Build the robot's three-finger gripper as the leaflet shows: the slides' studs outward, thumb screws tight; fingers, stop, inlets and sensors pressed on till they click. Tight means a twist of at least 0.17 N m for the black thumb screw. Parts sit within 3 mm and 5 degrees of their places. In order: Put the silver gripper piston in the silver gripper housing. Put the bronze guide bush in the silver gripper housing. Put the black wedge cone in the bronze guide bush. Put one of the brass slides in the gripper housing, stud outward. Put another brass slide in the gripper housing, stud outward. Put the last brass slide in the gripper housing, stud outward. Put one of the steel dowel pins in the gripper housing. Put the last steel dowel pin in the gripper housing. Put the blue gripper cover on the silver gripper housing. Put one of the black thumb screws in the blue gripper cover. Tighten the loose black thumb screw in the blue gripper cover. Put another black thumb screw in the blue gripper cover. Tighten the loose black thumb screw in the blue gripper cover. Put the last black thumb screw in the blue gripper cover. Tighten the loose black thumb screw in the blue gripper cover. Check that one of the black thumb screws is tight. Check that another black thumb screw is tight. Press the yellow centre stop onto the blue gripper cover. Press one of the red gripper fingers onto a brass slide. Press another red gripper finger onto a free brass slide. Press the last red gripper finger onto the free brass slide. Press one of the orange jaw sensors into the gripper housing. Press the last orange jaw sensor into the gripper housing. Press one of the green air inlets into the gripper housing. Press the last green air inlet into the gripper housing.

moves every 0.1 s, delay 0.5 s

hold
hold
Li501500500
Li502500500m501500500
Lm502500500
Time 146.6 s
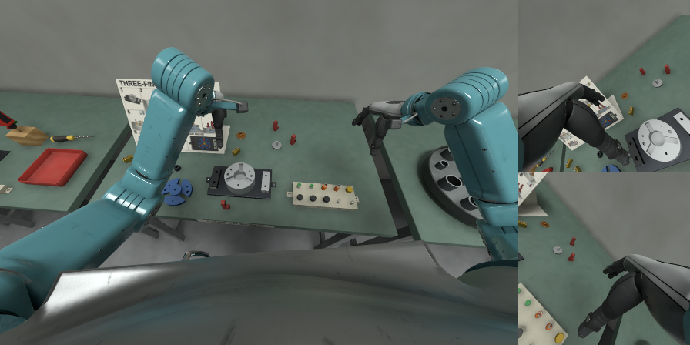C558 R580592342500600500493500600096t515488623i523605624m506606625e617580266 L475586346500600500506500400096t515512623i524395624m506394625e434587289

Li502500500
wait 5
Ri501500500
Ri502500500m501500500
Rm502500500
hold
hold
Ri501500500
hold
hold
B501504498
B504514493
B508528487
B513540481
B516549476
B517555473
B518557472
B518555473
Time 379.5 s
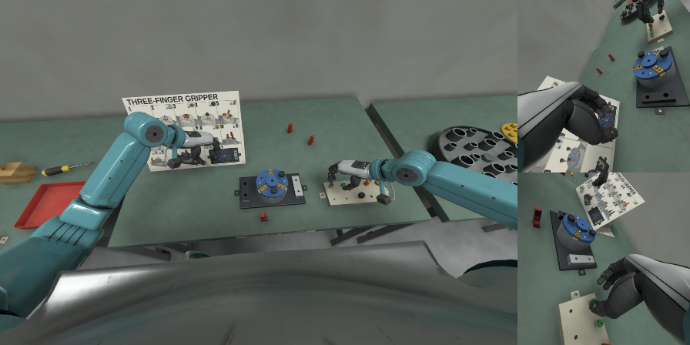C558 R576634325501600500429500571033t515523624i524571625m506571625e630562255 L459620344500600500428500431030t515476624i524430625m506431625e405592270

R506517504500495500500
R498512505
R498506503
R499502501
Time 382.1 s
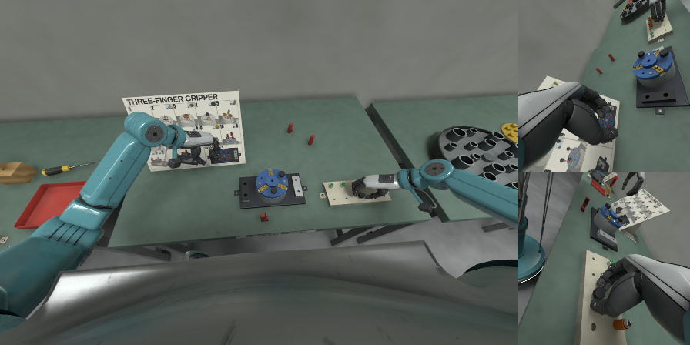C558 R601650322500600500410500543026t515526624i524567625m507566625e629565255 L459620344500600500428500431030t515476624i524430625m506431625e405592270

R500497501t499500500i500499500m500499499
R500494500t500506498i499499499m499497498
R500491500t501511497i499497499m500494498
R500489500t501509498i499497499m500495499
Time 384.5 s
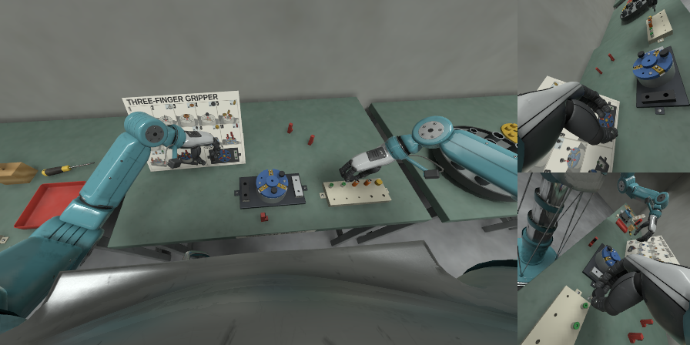C558 R577621326501600506400501497015t516530624i523560625m506560625e629561262 L459620344500600500428500431030t515476624i524430625m506431625e405592270

R466503504502481498500
R465504504502481498500t499510497
R465505504502481498500i500496498m500495498
R465506504502480498500t500512497i500495498m499494498
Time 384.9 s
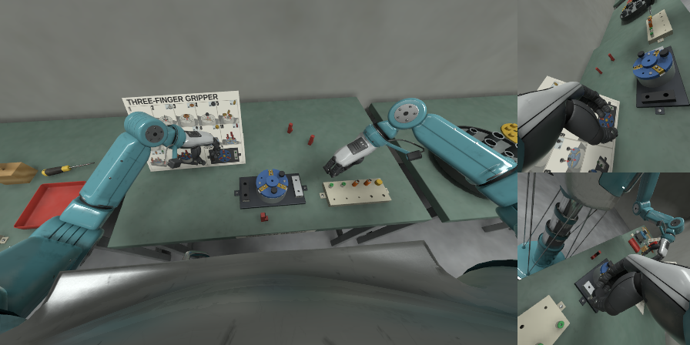C558 R562616328500600508405503468015t516530624i523560625m506560625e621569273 L459620344500600500428500431030t515476624i524430625m506431625e405592270

R466506504502480498500m499493497
R466506504503481497500
R465506504503481497500
R465507504502481497500
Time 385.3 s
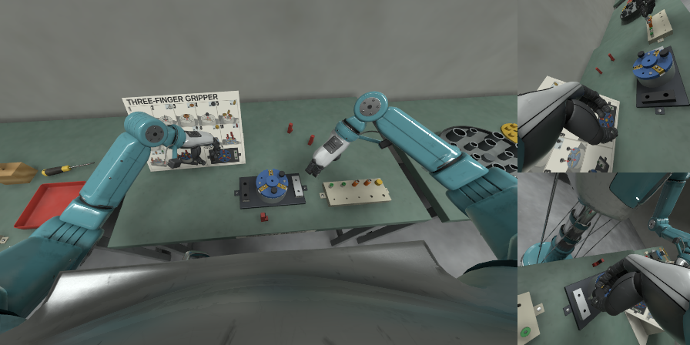C558 R548618330501599511418507443015t515530624i523560625m507560625e610574285 L459620344500600500428500431030t515476624i524430625m506431625e405592270

R466507504502481497500
R466506504502481497500
R466506504503481497500
R466506504503481496500e460490515
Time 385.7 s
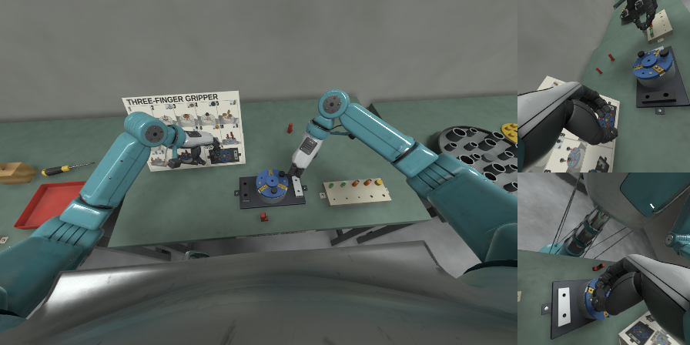C558 R534620332501599515438512423014t515531624i524560625m506560625e596577295 L459620344500600500428500431030t515476624i524430625m506431625e405592270

R467506504502482496500e461484515
R470507504502484497500e463485511
R480512503502489498500e472493504
R490517501501494499500e484501499
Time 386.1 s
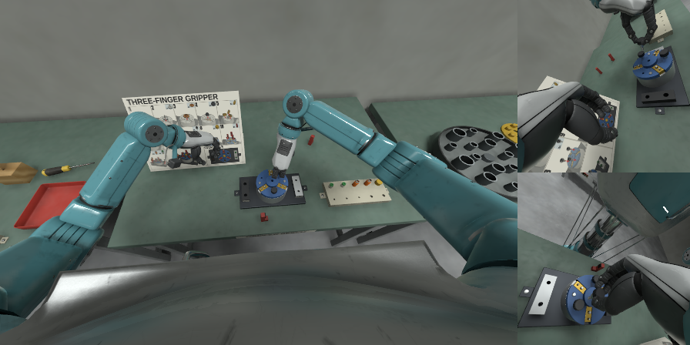C558 R519623334501599517462516409014t515531624i524560625m506560625e579576303 L459620344500600500428500431030t515476624i524430625m506431625e405592270

R497513500
R499507500
hold
R500501500
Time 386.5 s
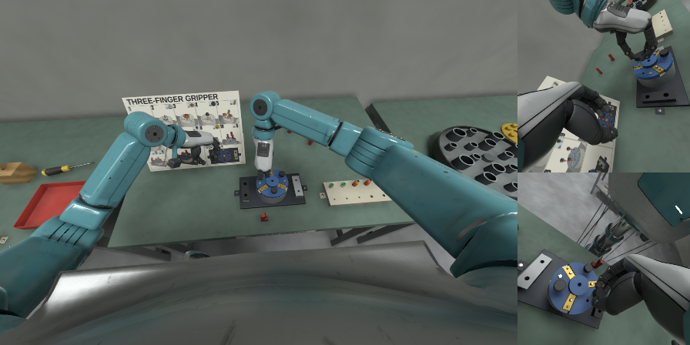C558 R506626336501598520487520403014t515531624i524560625m506560625e563571309 L459619344500600500428500431030t515476624i524430625m506431625e405592270

R501501500
hold
hold
hold
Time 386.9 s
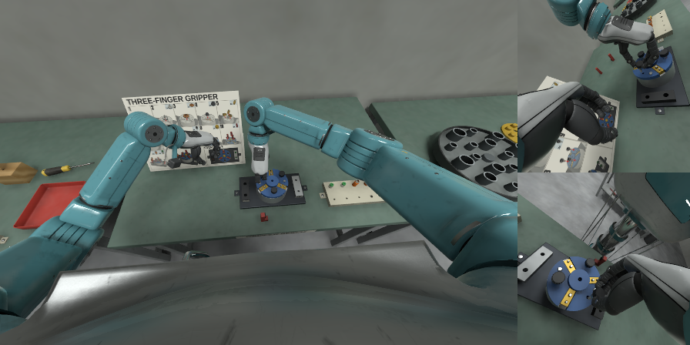C558 R504631336501598521490521403014t515531624i524560625m506560625e558571309 L459619344500600500428500431030t515476624i524430625m506431625e405592270

R500501500
R501503500499500500500t501512497i498495499
R501504499
R500503499
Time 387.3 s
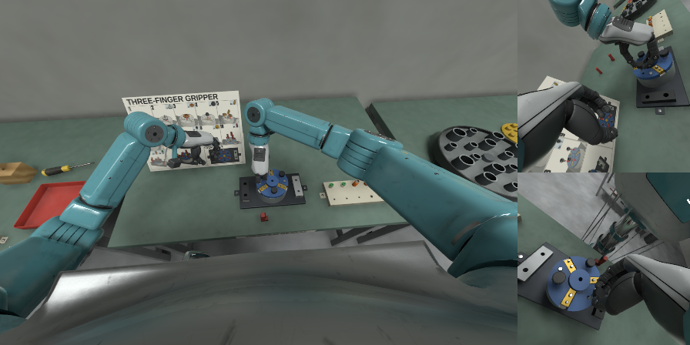C558 R505631336501598521490521403014t515531624i524560625m506560625e558571309 L459619344500600500428500431030t515476624i524430625m506431625e405591270

R500502498
R500501497
R500501497t501508498i500496499m500495498
R499501497499500500500
R500501501495501500500
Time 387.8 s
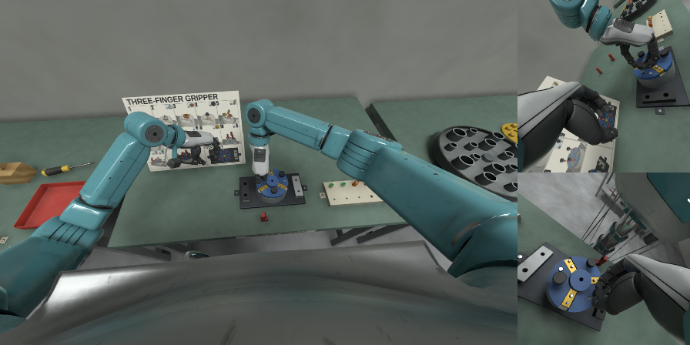C558 R505632336501598520490520403014t515531624i523560625m506560625e558572309 L459619344500600500428500431030t515476624i524430625m506431625e405591270

R500500505491500501500
R500501508488500501500
R500502509489500501500
R500502506493500501500e480488502
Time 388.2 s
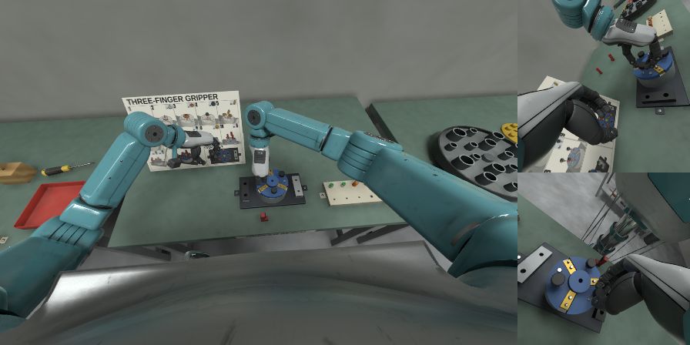C558 R505633335501598520490520403015t515530624i524560625m506560625e558572309 L459619344500600500428500431030t515476624i524430625m506431625e405592270

Re493493502
R501501501
hold
R500501500
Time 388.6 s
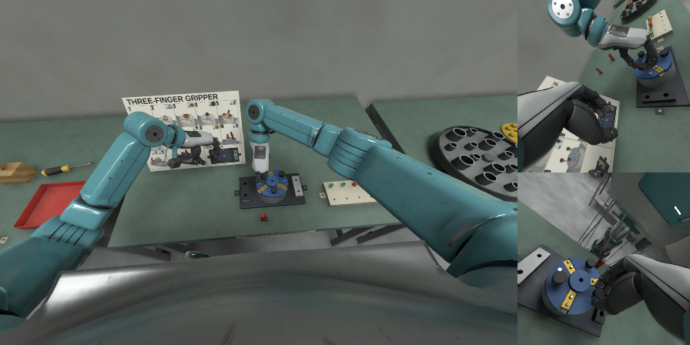C558 R505633337500600506489506401015t516530624i524560626m506560625e552571309 L459619344500600500428500431030t515476624i524430625m506431625e405591270

hold
hold
hold
R500503500499500499500t500511497i498494498m500493498
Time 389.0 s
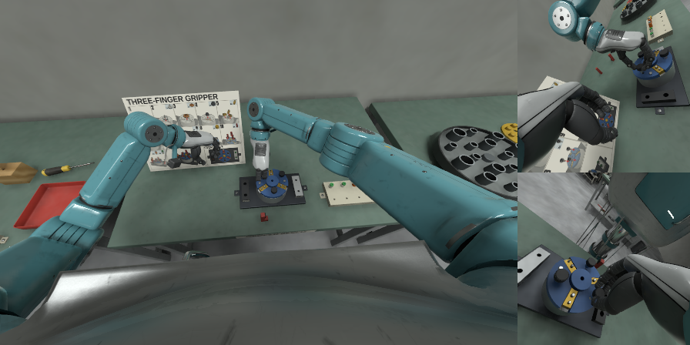C558 R505634338499600502490502401015t516530624i524560626m506560625e547568310 L459619344500600500428500431030t515476624i524430625m506431625e405591271

R499505501498500499500t500512496m500493497
R499505501498500499500t500513496i498493497m500492497
R500504501499504500500
R500503501500523500500t500515496i499492498m500491497e528508502
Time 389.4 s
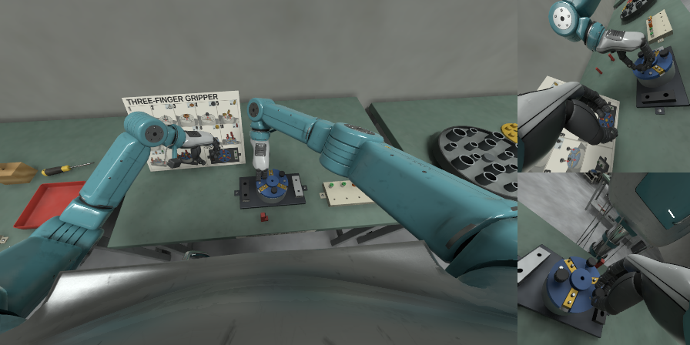C558 R505634338499600503490503401015t516530624i524560626m506560625e547568310 L459619344500600500428500431030t515476624i524430625m506431625e405591270

R500503501501544500500t500517495i499491497m500490496
R500503501500556500500t500519494i499490497
R501503501500559501500
R501503501500559500500e562520480
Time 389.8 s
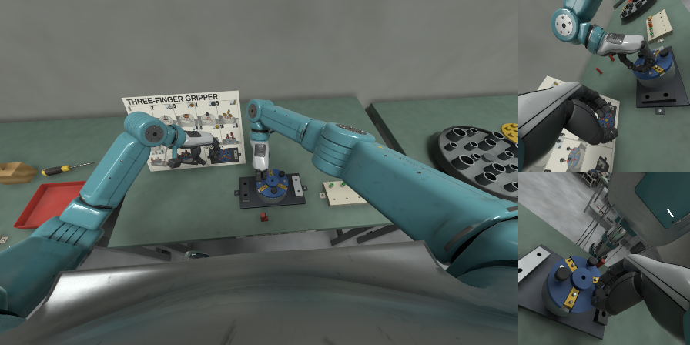C558 R505636338500600500489500401014t516530624i523559625m506559625e543567309 L459619344500600500428500431030t515476624i524430625m506431625e405592271

R501503501500558500500t501519494
R501503500500556501500
R501503500500554502500e532520471
R501503500500553501500
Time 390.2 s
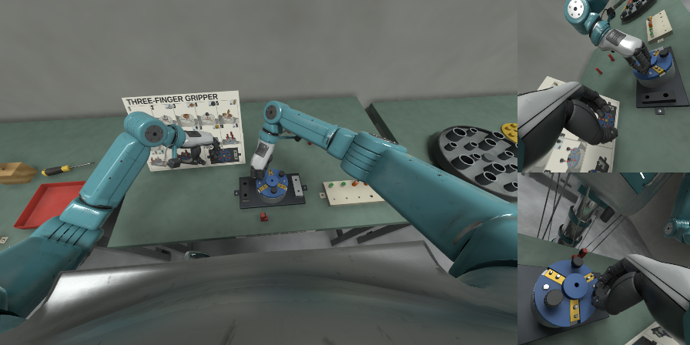C558 R505636338501600500433501426013t515531624i524559625m507559625e560573308 L459619344500600500428500431030t515476624i524430625m506431625e405592271

R501503499500553500500e508525470
R501503499500554500500
R501502500500557501500
R501502500501558501500
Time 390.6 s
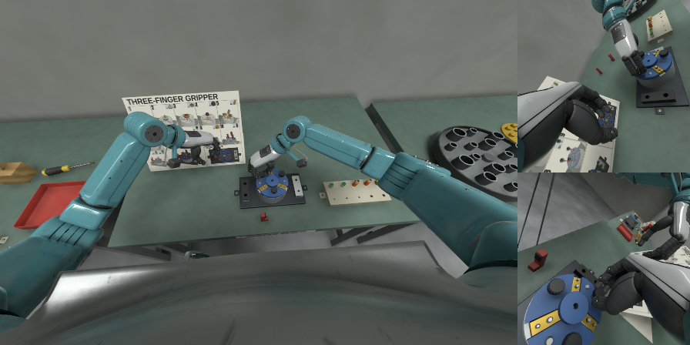C558 R505636338501600500400501498013t515531624i525558625m507559625e583580300 L459619344500600500428500431030t515476624i524430625m506431625e405592271

R501502500501559500500t503518494i498492497
R501502500500559500500t501509498i499496499m500495498
R501502499500558500500t500499500i500501500m500499500
R501502499500530499500m500501500
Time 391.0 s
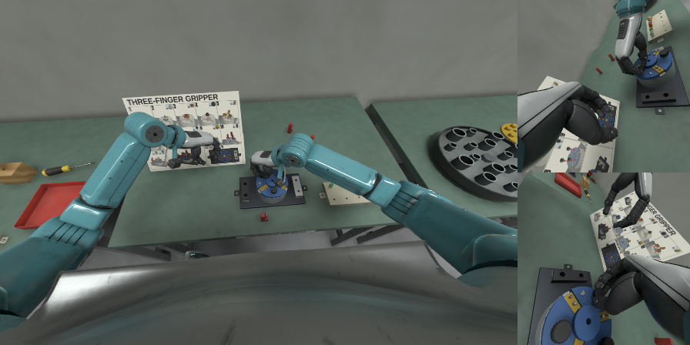C558 R505636338501600500426501568013t515531624i525558625m507559625e586590288 L459620344500600500428500431030t515476624i524430625m506431625e405592270

R500502499500485499500t500499500i500502500m500502500e517497504
R501502499500454500500t500498500i500502500m500502500
R502501499500443500500t500497500i500503500m500503500
R500500499500442500500t500496500i500507500m500507500
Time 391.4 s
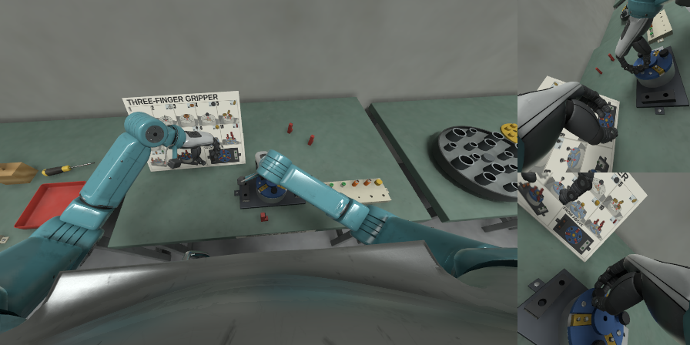C558 R505636338499600500501500600014t515530624i525558625m507560625e570602278 L459620344500600500428500431030t515476624i524430625m506431625e405592271

R499499499500442501500t500498500i499507499m500505499
R500499500500443501500t501500500i499505500
R502499501500445501500i499501500
R501498501499447501500e502469532
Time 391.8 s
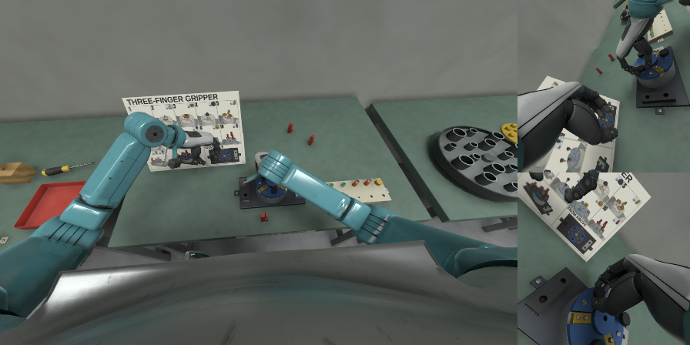C558 R505637338501600499477501597019t515528624i525562625m507562626e571601278 L459620344500600500428500431030t515476624i524430625m506431625e405592270

R500498501499448501500
R499498501499447501500
R499499501499445501500
R499499500499443500500t500504500i500497500m500497500
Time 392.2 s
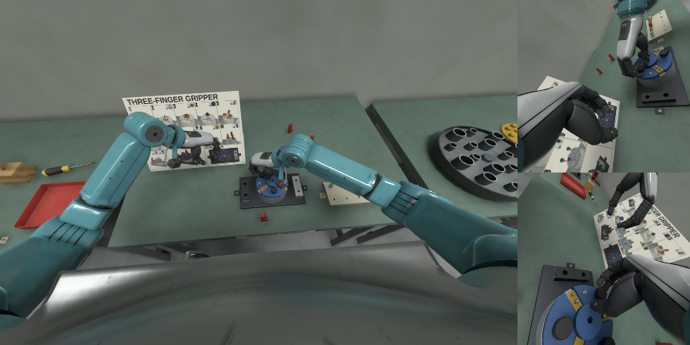C558 R505637337502600501412501548028t515526624i524569625m507568625e586590288 L459620344500600500428500431030t515476624i524430625m506431625e405592270

R499499500500442500500t500505500i500496500m500496500
R499499500500442500500i500496500m500496500
R500500499500442499500t500503500i500496500m500496500
R500499499500456499500t500503499i500499500m500499500e444476505
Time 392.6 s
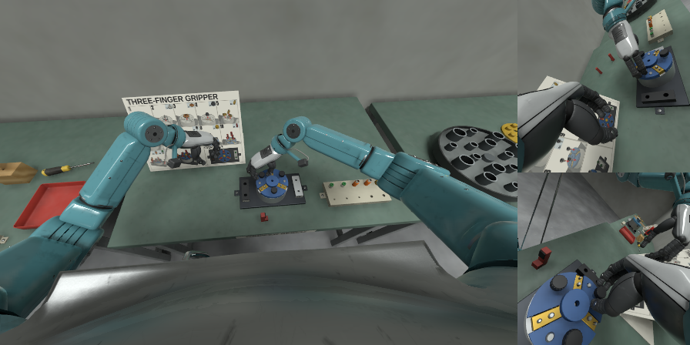C558 R505637338501600500403501474027t515526624i524568625m507568625e582580300 L459619344500600500428500431030t515476624i524430625m506431625e405591270

R499499500500498499500t500510497i499497499m499497499
R500499500500536499500t501517494i499494497m499495497
R502500499500554499500t501517494m499494497
R501500499500558500500t503517495i499492498m500494498
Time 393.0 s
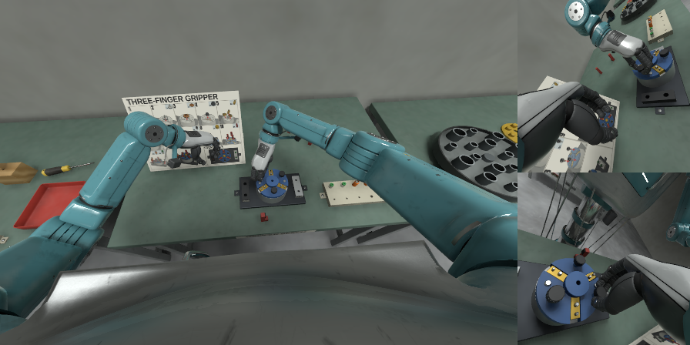C558 R505637338499600500454500411019t516530624i524564625m507564625e560573308 L459619344500600500428500431030t515476624i524430625m506431625e405591270

R500499499500559500500t504517495
R500499499500559501500m500494498
R500500498500558501500t504516495e544517474
R499500497500557502500t503514496i499493498m500495498e527530465
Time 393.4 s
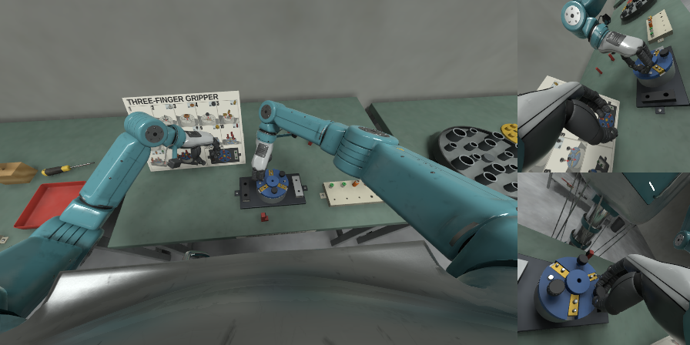C558 R505637338500600500447501415015t514532624i524562624m506561624e555570310 L459620344500600500428500431030t515476624i524430625m506431625e405592270

R499500498500556501500t503512497m500496499e511538459
R499500499500557501500t503511497i499494498m500497499
R499500499501557500500t504510497i499495498
R499500499501558500500t504509498m500497499
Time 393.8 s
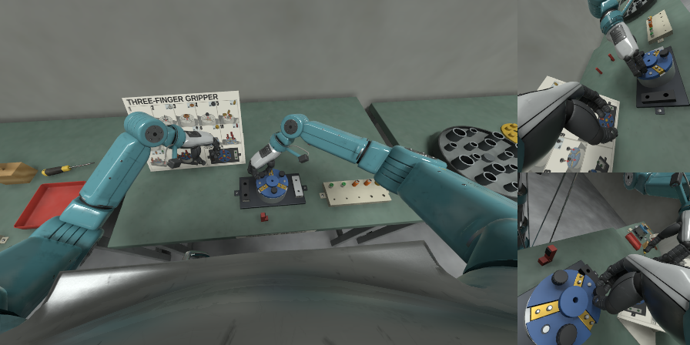C558 R505637338501600500401501484014t515533624i524562625m506561624e580577302 L459620344500600500428500431030t515476624i524430625m506431625e405592270

R499500500501559501500t504508498i499496499m500498499
R498499500501554501500
R499499500501533500500
R499499500501513500500
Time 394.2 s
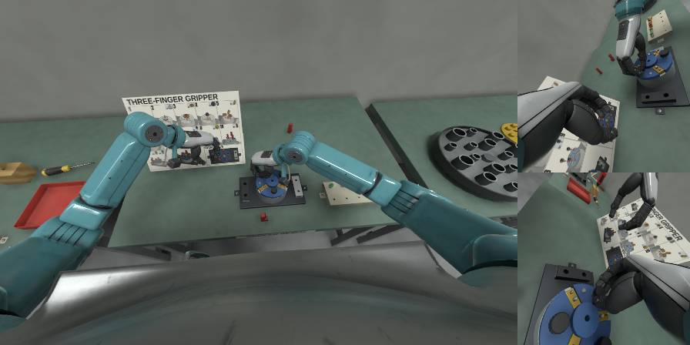C558 R505637338501600499420501560014t514532624i524562625m506561624e586590288 L459619344500600500428500431030t515476624i524430625m506431625e405592271

hold
hold
R499500501501504499500t503507498
R499500501500523499500t501504499i499498499m500499499
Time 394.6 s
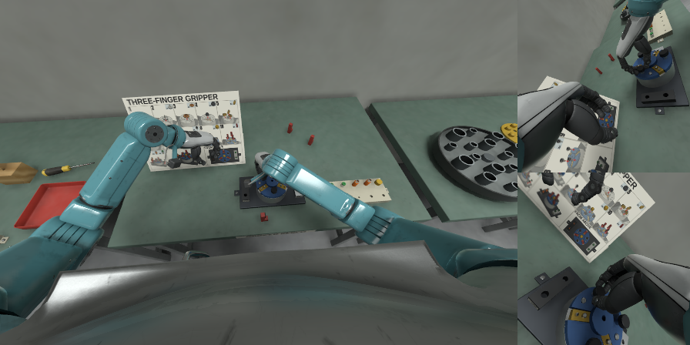C558 R505637338499600499484501599015t515532624i524563625m506561624e573601277 L459620344500600500428500431030t515476624i524430625m506431625e405592271

R499500501500536500500t499500500i500501500m500501500
R499500501500509500500t500499500
R499500501501470500500t501499500i500502500m500502500
R501500500501448500500t501498500i500503500m500502500e552487515
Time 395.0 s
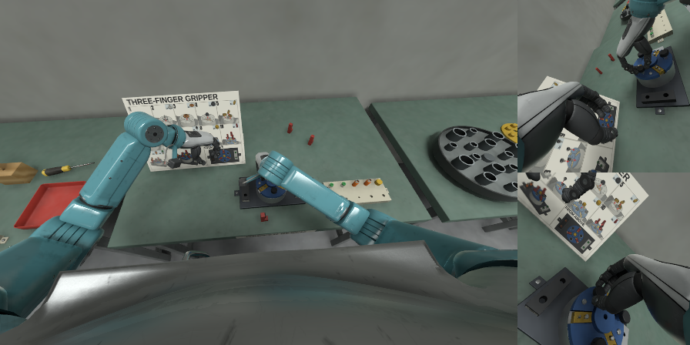C558 R505637337500600500490500599015t515532624i524563625m506561624e570603276 L459619344500600500428500431030t515476624i524430625m506431625e405592270

R501500500500443500500t500498500i500504500m500503500
R500500500499442500500i500502500
R500500500499442500500t500498499
R501499500500443501500t500498500m500502501
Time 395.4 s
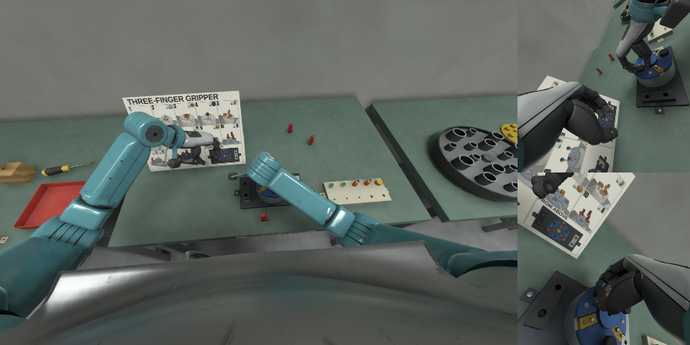C558 R505637338500600500507500600018t515530624i524563625m506562624e562604274 L459620344500600500428500431030t515476624i524430625m506431625e405592271

R502499501499445501500
R501499502499446501500
R500499502499445501500i500501500
R499499501499444501500
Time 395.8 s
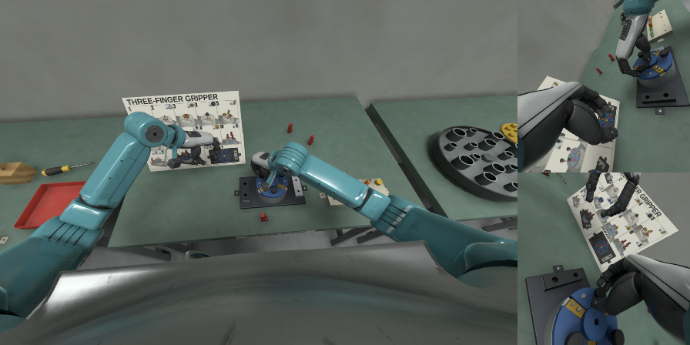C558 R505637337501600500432501573023t515528624i524567625m506565624e581597282 L459620344500600500428500431030t515476624i524430625m506431625e405592270

R499499500499443500500t500502500i500499500m500499500
R499499499500442500500t500506500i500496500m500495500
R499500499500442500500
R499499499500442499500i500496500
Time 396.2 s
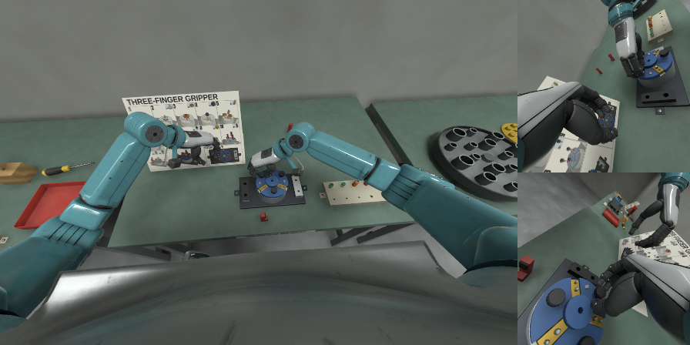C558 R505637338501600501400501503026t515526624i524567625m506567625e586584295 L459620344500600500428500431030t515476624i524430625m506431625e405592270

R499499499500445499500t500502499i499500500m501500500
R500499500500479498500t500508498i500498500m500498499e473483505
R500499500500524498500t501513496i499496499m500495498
R502500499499550499500t501516495i499494498m500494497
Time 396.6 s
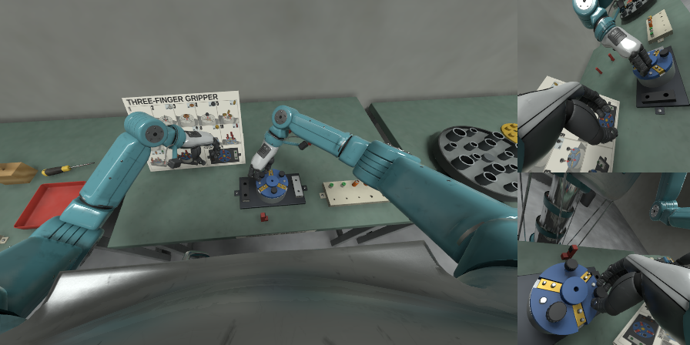C558 R505637338499600501430500428021t515529625i524565625m506564625e569577305 L459620344500600500428500431030t515476624i524430625m506431625e405592270

R502500498499557501500i499492498m500494498e568520489
R501500498500559500500t504513496i499493498m500495498
R501500498500559500500
R501500498499558501500t505512497i499495498
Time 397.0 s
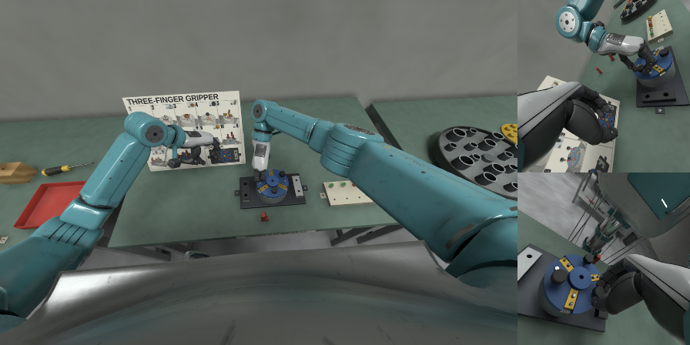C558 R505636338500600501471501404017t515531624i524564625m506562625e548568310 L459620344500600500428500431030t515476624i524430625m506431625e406591270

R500500498499556502500t505510498m500496499e534523470
R499500498500555501500i499495499e517537461
R499500498500556501500m500497499e504539460
R499500498500557501500t505509497i499496499
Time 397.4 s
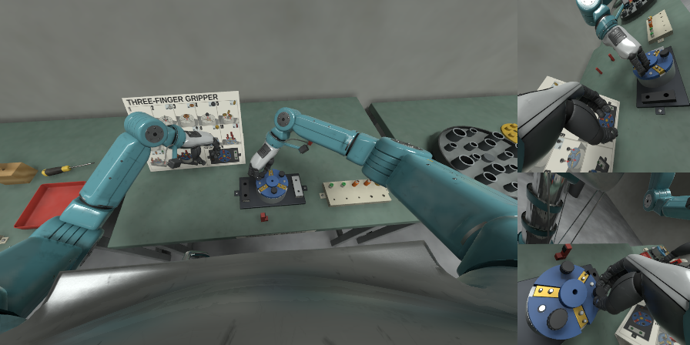C558 R505637338501600501410502456014t513533624i524562625m506561624e573575306 L459620344500600500428500431030t515476624i524430625m506431625e405592270

R499500499500558501500t505508498i499497499
R498500499501558500500t505506498m500498499
R498500500501559500500t504505499i500497499
R498500500501559500500t502503500i500498500m500499500
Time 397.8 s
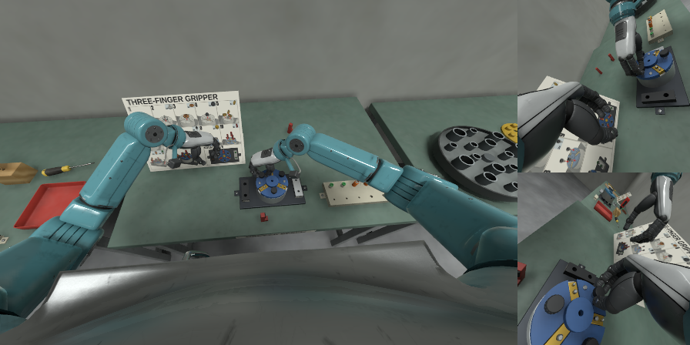C558 R505637338501600500406501533014t514532624i524563625m507561625e587584294 L459620344500600500428500431030t515476624i524430625m506431625e405592270

R499500500501559500500t499501500i500501500m500501500
R499500500501530500500t499500500
R499500500501486500500t500499499i500503500m500502500e515498504
R500500500501455500500t501498499i500503500m500502500
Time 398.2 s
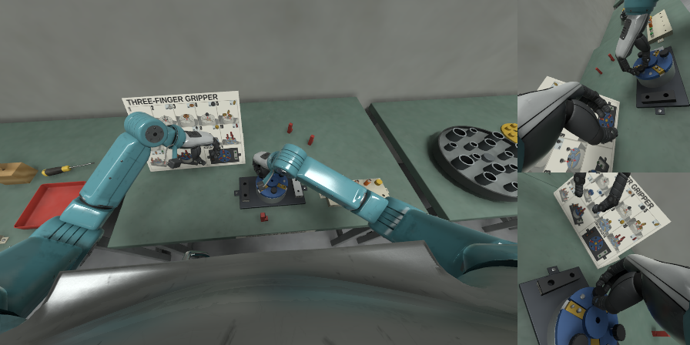C558 R505637338500600499460501592015t515532624i523563625m506561624e580597281 L459620344500600500428500431030t515476624i524430625m506431625e405592270

R501500500500444500500t501497500i500504500m500503500
R500499500500442500500t500497500i500501500m500503500
R500499501500442500500t500498500
R501500501500443501500
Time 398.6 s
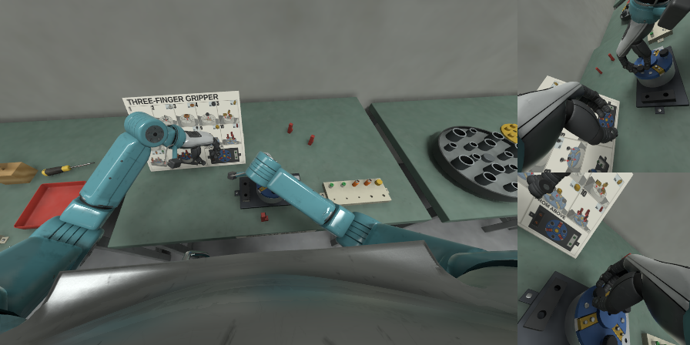C558 R505637338500600500513500599018t513530625i523564625m506562625e562604274 L459620344500600500428500431030t515476624i524430625m506431625e405592270

R501499502499445501500i500501500m500501500
R501499502499446501500i500501500
R500499502499446501500t501499500
R499499501500445500500
